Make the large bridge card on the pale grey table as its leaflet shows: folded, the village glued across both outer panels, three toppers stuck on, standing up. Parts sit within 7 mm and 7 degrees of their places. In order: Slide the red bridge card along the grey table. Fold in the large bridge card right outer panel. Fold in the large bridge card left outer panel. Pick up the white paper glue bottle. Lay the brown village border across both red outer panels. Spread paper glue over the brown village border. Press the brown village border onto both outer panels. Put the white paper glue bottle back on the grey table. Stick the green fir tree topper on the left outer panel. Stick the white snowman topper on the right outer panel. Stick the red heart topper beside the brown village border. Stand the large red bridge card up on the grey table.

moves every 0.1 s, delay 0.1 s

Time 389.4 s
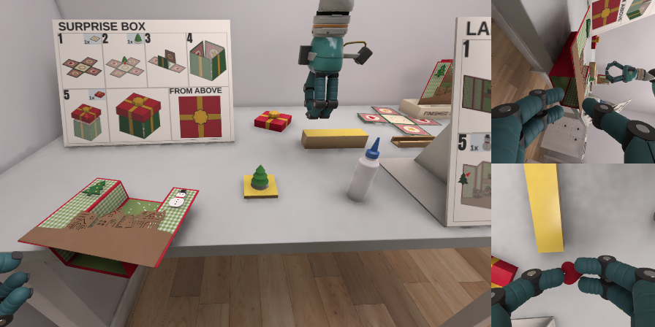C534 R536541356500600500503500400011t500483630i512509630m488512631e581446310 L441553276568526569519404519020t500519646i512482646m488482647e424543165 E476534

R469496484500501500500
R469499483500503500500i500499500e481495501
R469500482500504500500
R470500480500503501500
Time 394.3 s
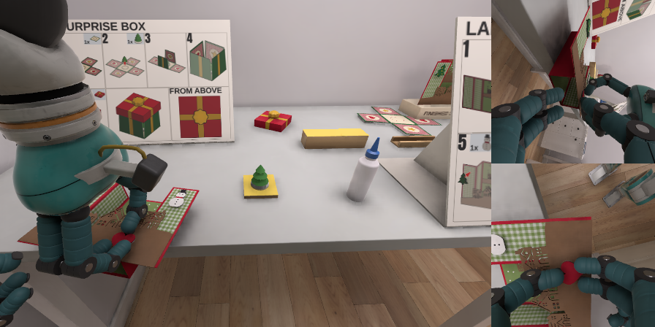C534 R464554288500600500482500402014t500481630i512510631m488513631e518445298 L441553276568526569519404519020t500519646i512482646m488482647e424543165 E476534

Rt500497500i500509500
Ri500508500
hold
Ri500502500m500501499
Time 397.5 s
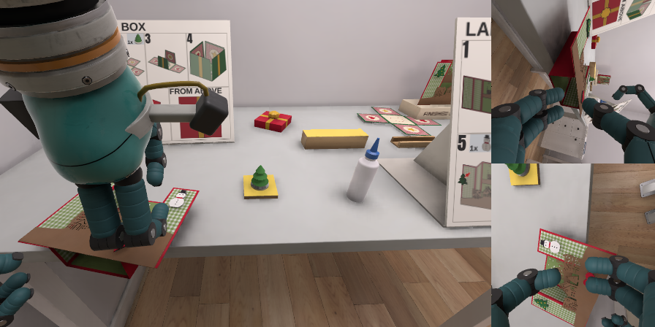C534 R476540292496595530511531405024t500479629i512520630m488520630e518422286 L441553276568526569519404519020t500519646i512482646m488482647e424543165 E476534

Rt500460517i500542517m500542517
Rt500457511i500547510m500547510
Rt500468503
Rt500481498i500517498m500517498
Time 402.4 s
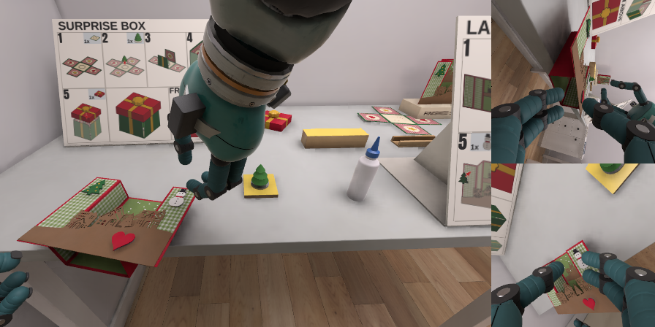C534 R485539305456580540559559445020t500481646i512518646m488518647e546430305 L441552276568526569519404519020t500519646i512482646m488482647e424543165 E476534

R504505499507493511500e532534519
R504505497507492511500e535538517
R504505497507492511500
R504507497507493511500e531538511
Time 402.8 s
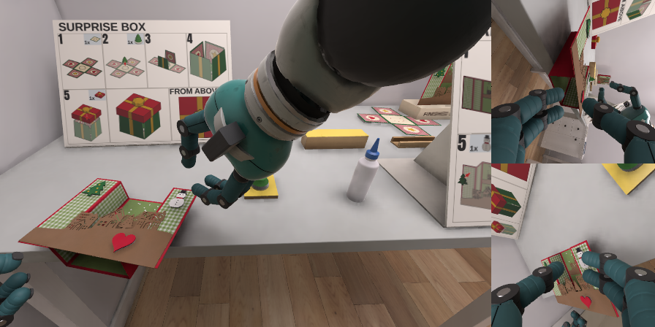C534 R486541304440568541554573458020t500481646i512518646m488518647e559445311 L441553276568526569519404519020t500519646i512482646m488482647e424543165 E476534

R503508497507493511500e534541508
R503509497507493511500e535542504
R503509497507492511500e534540501
R503510497507492511500
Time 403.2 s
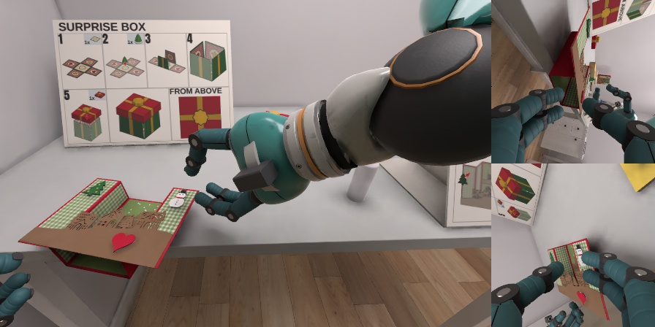C534 R487544303426553541545585472020t500481646i512518646m488518647e573463313 L441553276568526569519404519020t500519646i512482646m488482647e424543165 E476534

R502511498507493511500
R501512498507494511500
R500515497505495511500
R500515497504496510500
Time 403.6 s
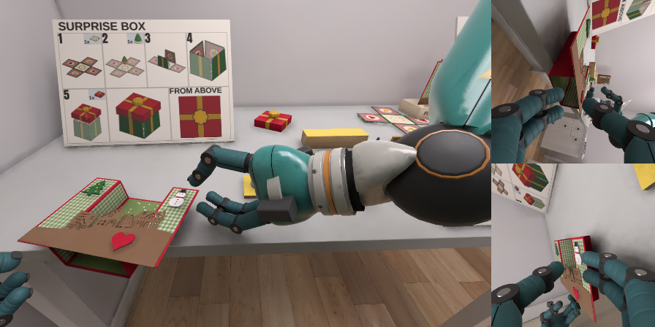C534 R488548302415537538534593485020t500481646i512518646m488518647e580476312 L441553276568526569519404519020t500519646i512482646m488482647e424543165 E476534

R500512498503497508500
R499509498502498505500
R499505499501499503500
hold
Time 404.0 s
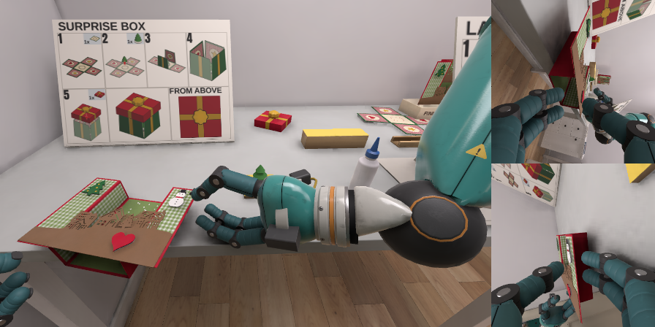C534 R487553301410527535525596490020t500481646i512518646m488518647e581482311 L441553276568526569519404519020t500519646i512482646m488482647e424543165 E476534

hold
R499500500 L502500500500501500500
R497500501 L505500501500503500500
R495500502 L507500501500505500500
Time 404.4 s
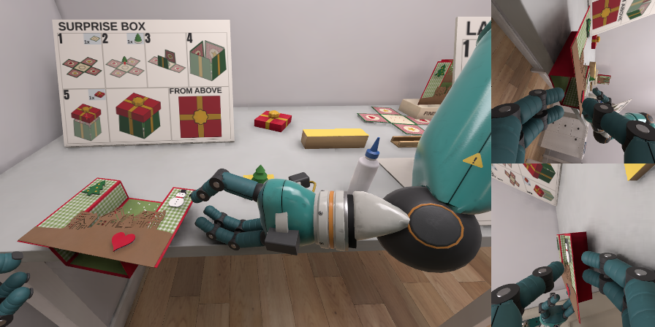C534 R487553301410526535524597490020t500481646i512518646m488518647e580483311 L442553276568526568519404519020t500519646i512482646m488482647e423543166 E476534

R494501502 L509500502500506500500
R493501503 L512501502500507500500
R493500503 L514501502500508500500
R492499503 L514500503500509500500
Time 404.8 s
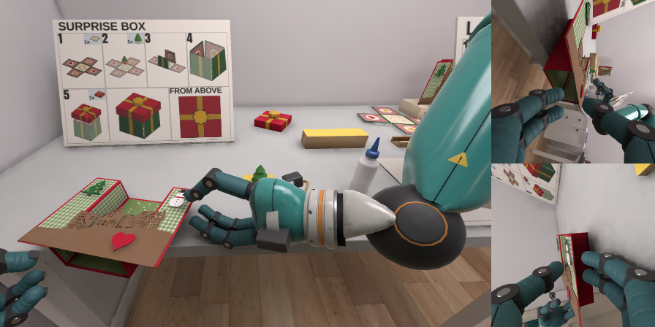C534 R484553302410526535524597490020t500481646i512518646m488518647e578484311 L446553277575526561520404517020t500519646i512482646m488482647e422543170 E476534

R491499503 L514500503500509500500
R491500503 L513500502500508500500
R492500503 L511500501500507500500
R493500503 L509500501500505500500
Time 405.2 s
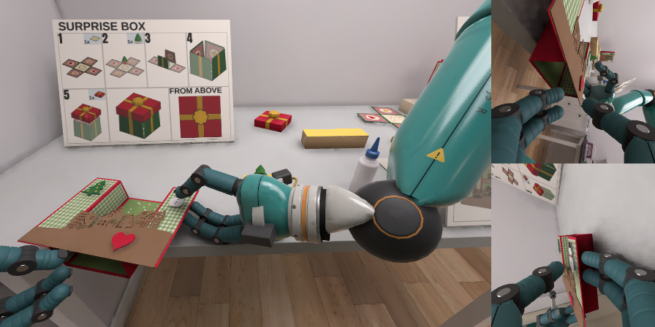C534 R481553303410526535524597490020t500481646i512518646m488518647e576484311 L452553278582526551522403514020t500519646i512482646m488482647e420543175 E476534

R494501502 L506500501500504500500
R495501501
R497501501
L500500500
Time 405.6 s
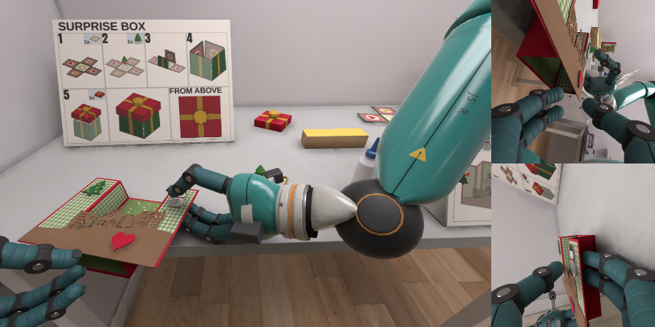C534 R478553304410526535524597490020t500481646i512518646m488518647e574484312 L455553278584526548523403513020t500519646i512482646m488482647e420543177 E476534

R499500500
hold
hold
R501501500t500504500i500497500m500496500
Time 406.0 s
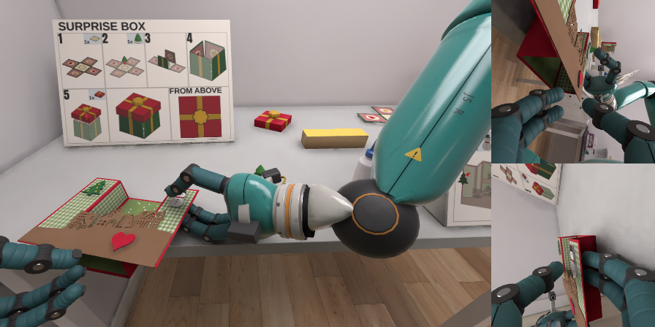C534 R478553304410526535524597490020t500481646i512518646m488518647e574484312 L455553278584526548523403513020t500519646i512482646m488482647e420543177 E476534

Rt500505500i500496500m500495500
Rt500505500i500496500m500495500
Rt500505500i500496500m500495500
Rt500505500i500496500m500495500
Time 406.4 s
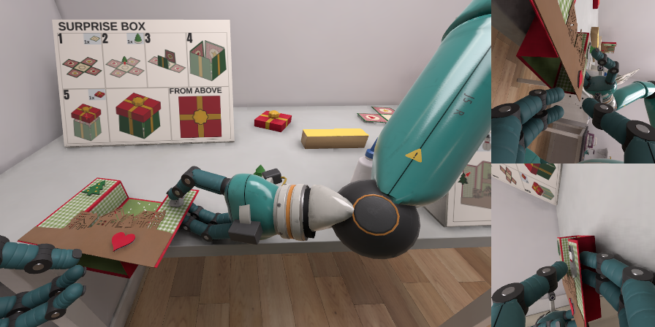C534 R478554304410526535524597490010t500486646i512514646m488513647e574485312 L455553278584526548523403513020t500519646i512482646m488482647e420543177 E476534

Rt500505500i500496500m500495500
Rt500505500i500496500m500495500
Rt500505500i500496500m500495500
Rt500500499i500496501m500499500
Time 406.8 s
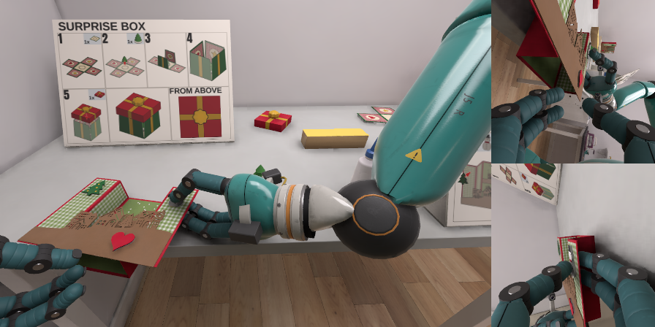C534 R478554304410526535524597490002t500491646i512510647m488509648e574485312 L455553278584526548523403513020t500519646i512482646m488482647e420543177 E476534

Rt500502499i500499500m500497499
Rt500505497i500497498m500495497
Rt500508497m500494498
Ri500497498m500495498
hold
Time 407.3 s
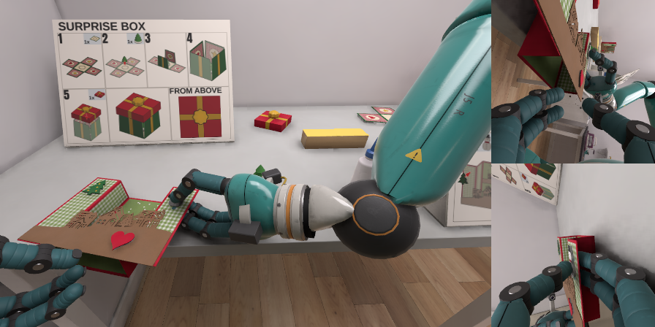C534 R478554304410526535524597490000t500492645i512509646m488509647e574485312 L455553278584526548523403513020t500519646i512482646m488482647e420543177 E476534

Rt500506498
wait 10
L501500501
L501500503
L502500505
L503500507
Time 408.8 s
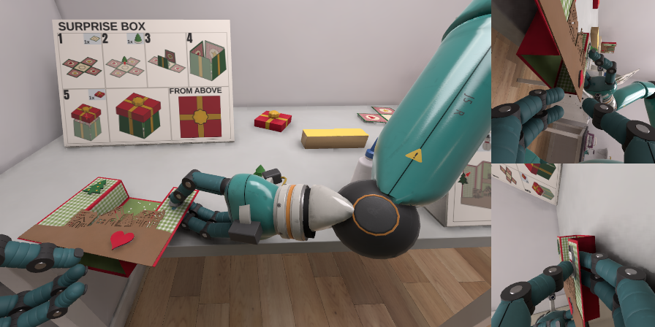C534 R478554304410526535524597490000t500492646i512509646m488509647e574485312 L455553279584526548523403513020t500519646i512482646m488482647e420543178 E476534

L504500508
L505500509
L505500509
L505500509
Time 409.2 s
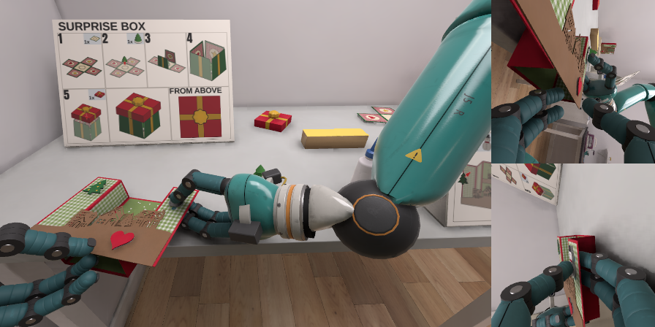C534 R478554304410526535524597490000t500492646i512509646m488509647e574485312 L457553282584526548523403513020t500519646i512482646m488482647e420543181 E476534

L506500509
L506501509
L505501507
L505501506
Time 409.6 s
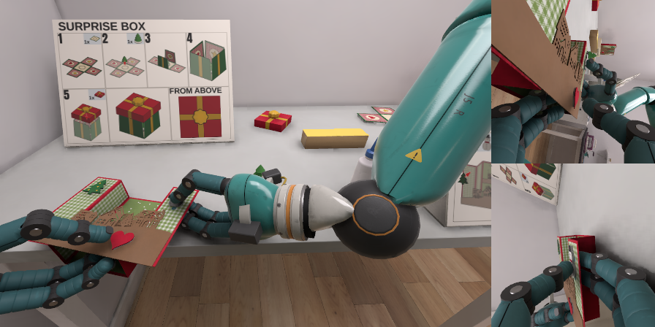C534 R478554304410526535524597490000t500492646i512509646m488509647e574485312 L459553286584526547523403513020t500519646i512482646m488482647e421544185 E476534

L504501505
L503501503
L501500501
hold
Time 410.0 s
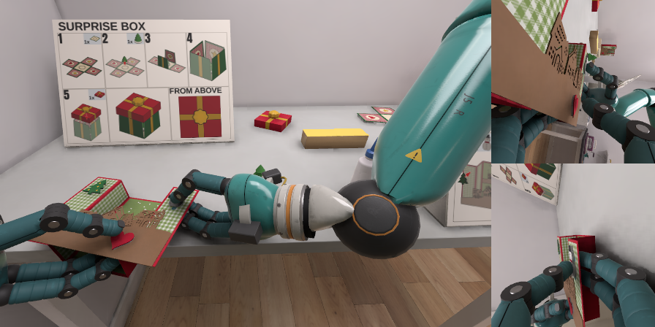C534 R478554304410526535524597490000t500492646i512509646m488509647e574485312 L461553288584526548523403513020t500519646i512482646m488482647e422544186 E476534

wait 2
Lt500495500i500504500m500506500
L500501500
Lt500495500i500504500
Lt500495500i500505500m500506499
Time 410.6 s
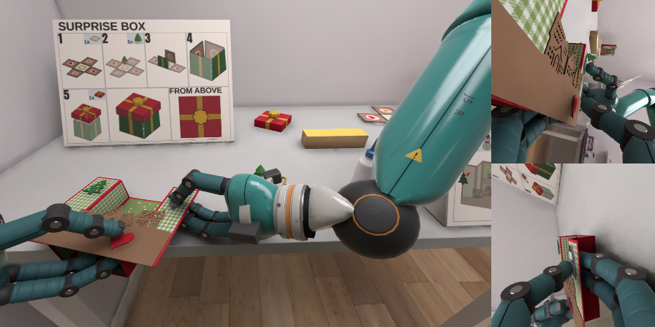C534 R478554304410526535524597490000t500492646i512509646m488509647e574485312 L461553288584526548523404513014t500516646i512484646m488486647e422544186 E476534

Lt500495500m500506500
Lt500495500i500505500m500506500
Lt500495500i500505500m500505500
Lt500500499i500505500m500501499
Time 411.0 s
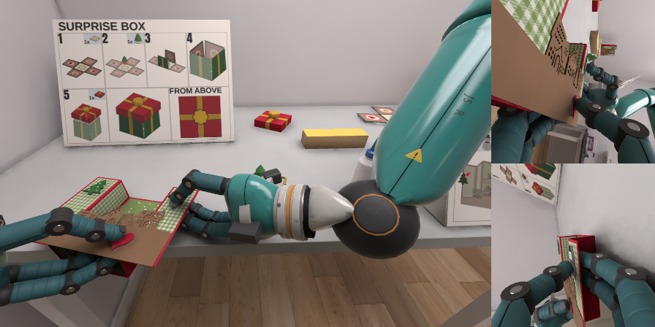C534 R478554304410526535524597490000t500492646i512509646m488509647e574485312 L461554288584526548523403513003t500510646i512489646m488491647e422544186 E476534

Lt500500499i500505500
Lt500496498i500501499m500504498
Lt500492497i500502498m500506498
Lt500491497
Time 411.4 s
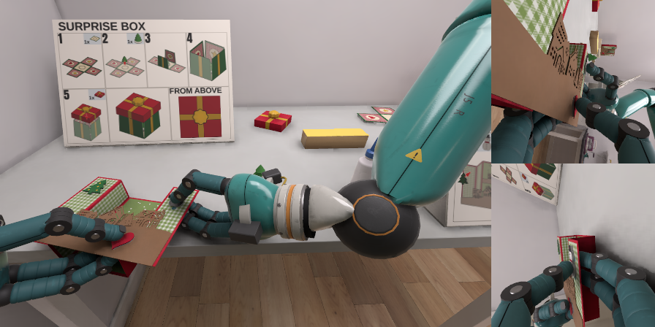C534 R478554304410526535524597490000t500492646i512509646m488509647e574485312 L461554288584526548523403513001t500510645i512491647m488492647e422544186 E476534

Lt500493498i500503499
Li500504499
Lm500506498
Li500504498
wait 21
Rt500505498i500495498m500494497
hold
hold
Lt500497499i500502499m500503499
Lt500499500i500501500m500501500
Lt500502500i500498500m500498500
Lt500503500i500497500m500497500
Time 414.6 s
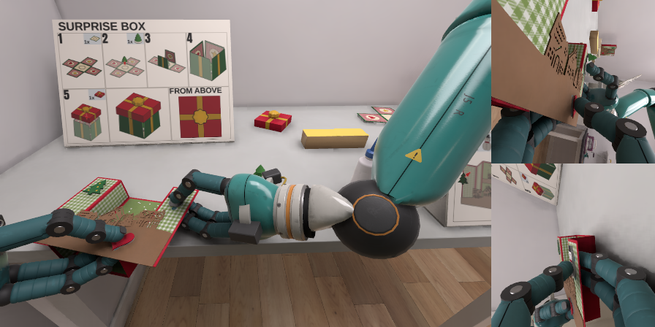C534 R478554304410526535524597490000t500492646i512509646m488509647e574485312 L461554288584526548523403513002t500510646i512490647m488491648e422544186 E476534

Lt500504500i500496500m500496500
Lt500508500i500492500m500492500
Li500494500m500492499
Li500495500m500494499
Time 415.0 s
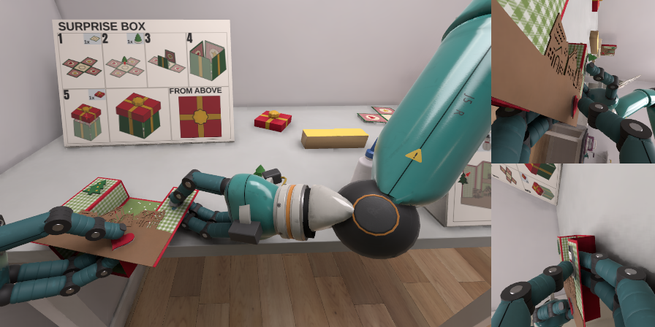C534 R478554304410526535524597490000t500492646i512509646m488509647e574485312 L461554288584526548523403513015t500517646i512484647m488485647e422544186 E476534

hold
Lm500499500
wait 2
L498500498
L496499495
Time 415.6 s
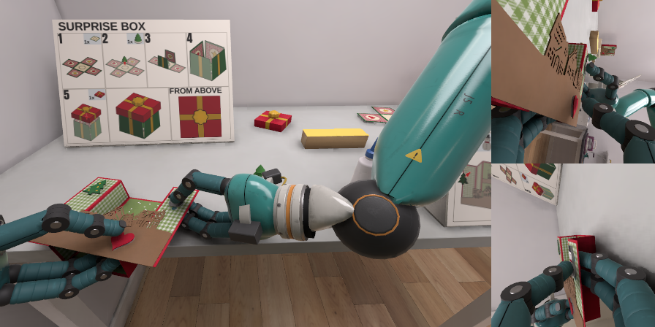C534 R478554304410526535524597490000t500492646i512509646m488509647e574485312 L460554288584526548523403513020t500519646i512482647m488482647e422544186 E476534

L495499492
L494499490
L492499487
L492499485
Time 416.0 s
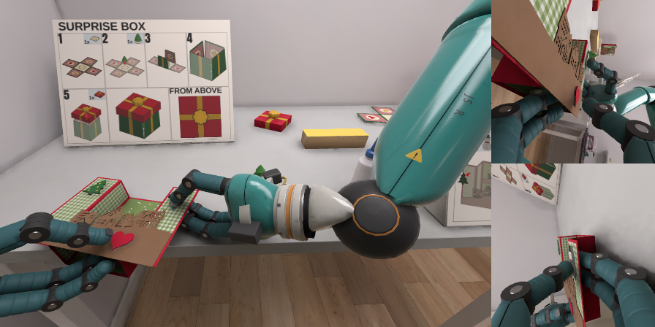C534 R478554304410526535524597490000t500492646i512509646m488509647e574485312 L458553283584526548523403513020t500519646i512482647m488482647e421543182 E476534

L492500483
L492499484500500500500
L492500485500496500500
L492500486501493499500
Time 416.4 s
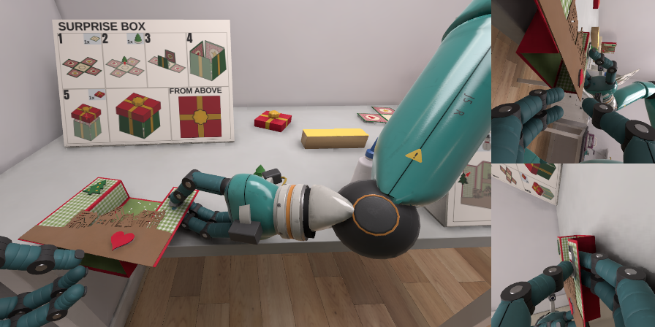C534 R478554304410526535524597490000t500492646i512509646m488509647e574485312 L454553277583526550523404513020t500519646i512482647m488482647e420543174 E476534

L493500486501491499500
L493499487501490499500
L493499488501490499500
L492498489501491499500
